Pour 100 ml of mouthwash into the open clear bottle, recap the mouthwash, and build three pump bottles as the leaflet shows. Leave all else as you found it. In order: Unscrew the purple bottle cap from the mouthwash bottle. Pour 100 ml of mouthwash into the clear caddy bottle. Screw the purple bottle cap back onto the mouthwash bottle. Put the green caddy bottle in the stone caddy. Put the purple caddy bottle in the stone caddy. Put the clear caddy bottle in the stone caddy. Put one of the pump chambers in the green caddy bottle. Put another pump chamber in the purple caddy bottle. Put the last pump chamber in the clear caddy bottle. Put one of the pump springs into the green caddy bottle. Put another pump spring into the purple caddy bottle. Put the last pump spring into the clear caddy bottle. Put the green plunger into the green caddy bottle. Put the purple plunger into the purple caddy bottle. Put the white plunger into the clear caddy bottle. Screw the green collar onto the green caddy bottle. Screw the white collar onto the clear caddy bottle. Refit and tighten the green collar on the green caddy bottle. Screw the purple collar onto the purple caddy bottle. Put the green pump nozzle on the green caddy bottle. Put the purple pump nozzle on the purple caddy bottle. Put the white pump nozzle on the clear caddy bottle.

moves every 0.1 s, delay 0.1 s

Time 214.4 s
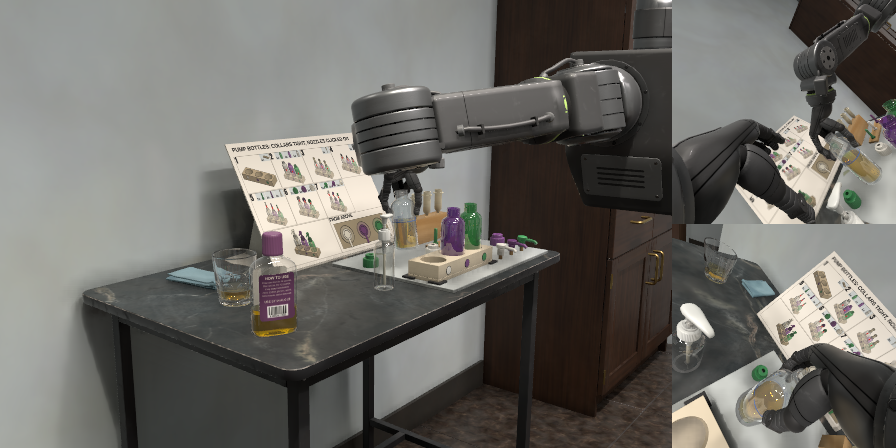C512 R537564602510599496407510536044t512511605i520566605m505567605r491536549l482534544e618512637 L521543571493577564509564424080t513507604i518414605m503415606r489414603l476414587e518513452

R527501457497500493500t501517497i499492499m500491498e487464493
R519506472t501513498i499493499m500493498l500500499e489477493
R511505486t501510499i499495500m500494499e493488495
Rt500508499i499496500m500495499
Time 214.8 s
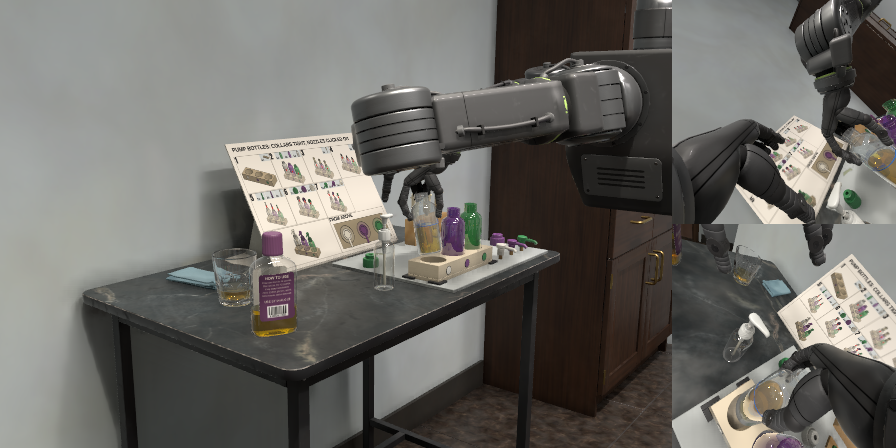C512 R544565591515599494408516536044t513511605i520567605m505567605r492536547l482535543e615503636 L521543571493577564509564424080t513507604i518414605m503415606r489414603l476414587e518513452

Rt500507500i499497500m500496500r500500501
R502500499t500508499m500496499l500500501
Rt500510499i499496499m500495499
Rt501515498i499493499m500493498
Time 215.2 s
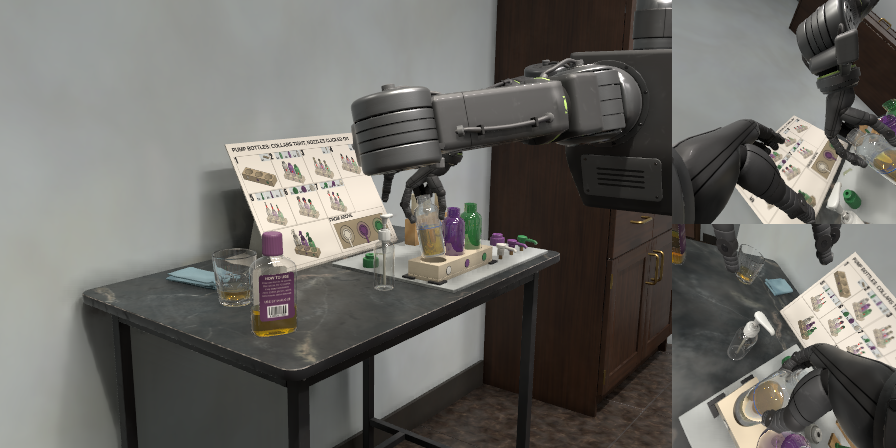C512 R544565590516599494408517535044t513510605i520567605m505568605r492536548l482535544e614502635 L521543571493577564509564424080t513507604i518414605m503415606r489414603l476414587e518513452

R502499500500500501500t501517497i499492499m500491498r500500499
R504499499501500502500l500500499
R504501499t501515498m500492498
R504504499501500502500t500513499i499494500m500493499
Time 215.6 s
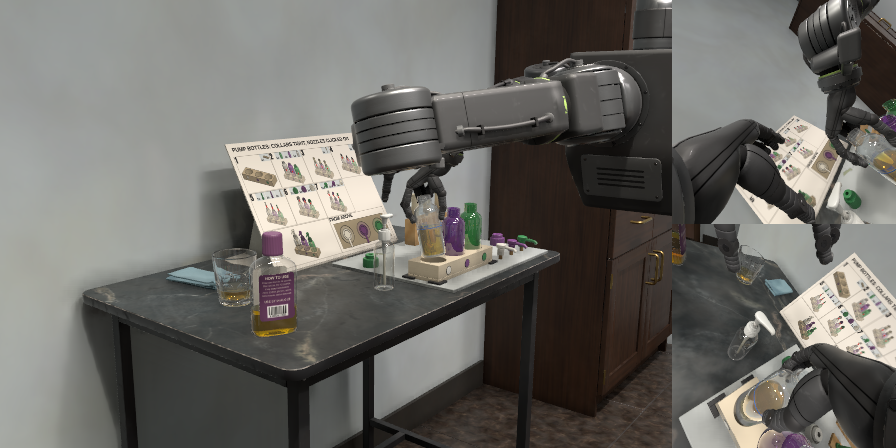C512 R545565590514599494408515535044t513511604i520567605m505567605r492536548l481535543e615502636 L521543571493577564509564424080t513507604i518414605m503415606r489414603l476414587e518513452

R503505500500500501500t500511499m500494499
R502505500t500510499i499495500m500495499
R500503501t500509499i500496499
R498501501l501500500
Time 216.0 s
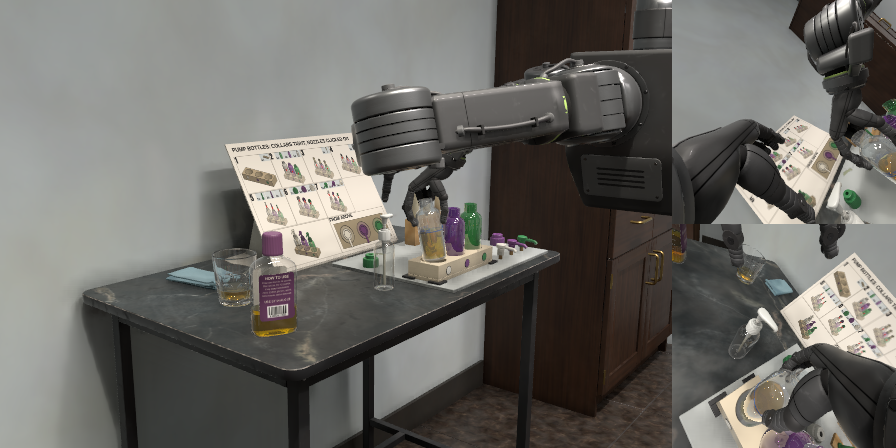C512 R545567590514599494408515535044t513511605i520567606m505568605r492536547l481535543e615504636 L521543571493577564509564424080t513507604i518414605m503415606r489414603l476414587e518513452

R497500501
R498500501t500511499i499495500
R500502501t500513499i499494500m501494499
R502503500500500501500m501493499
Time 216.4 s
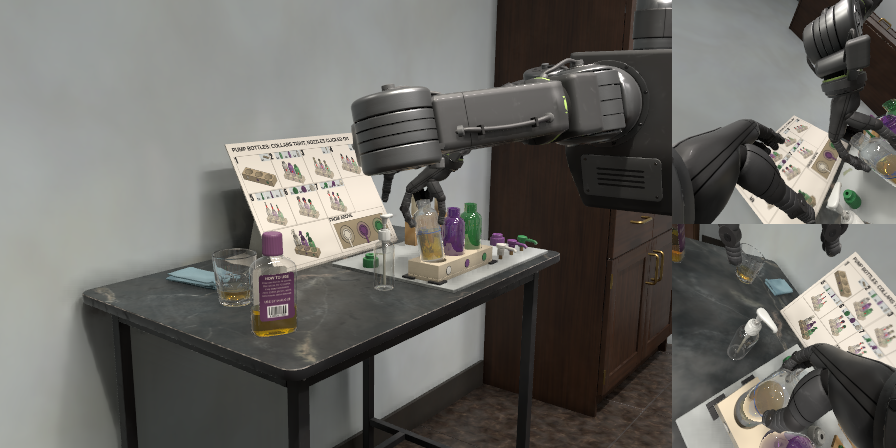C512 R544567590514599494408515535044t512511605i520567605m505568605r492536547l482535543e615504636 L521543571493577564509564424080t513507604i518414605m503415606r489414603l476414587e518513452

R504505499501500502500
R505506498501500504500t501511498i499495499m500494498
R508507497502500506500t501510499m500495499
R509507497503500508500t501509499i499496499
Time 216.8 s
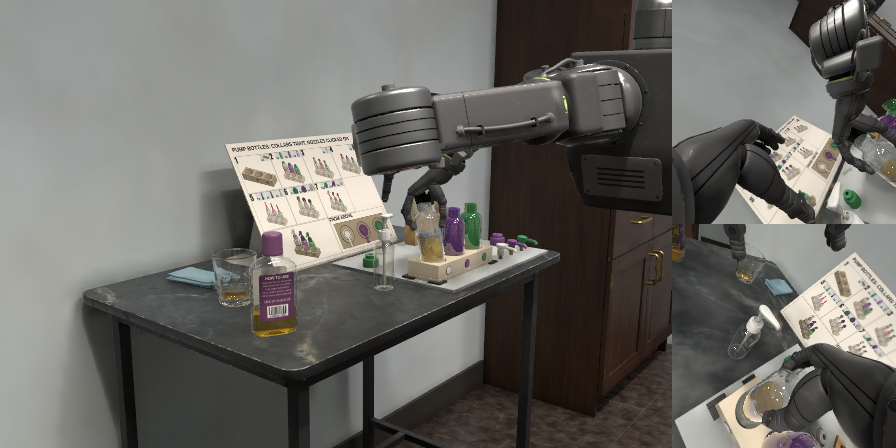C512 R545569590510599495407511536044t512510605i520566605m506567605r492536547l482535543e615506636 L521543571493577564509564424080t513507604i518414605m503415606r489414603l476414587e518513452

R510508497504500510500t501511499
R510508497504500510500t501514498i499494499m500493498e506508503
R508508497503500508500t501516498i499493500
R506507498502500506500m500492498
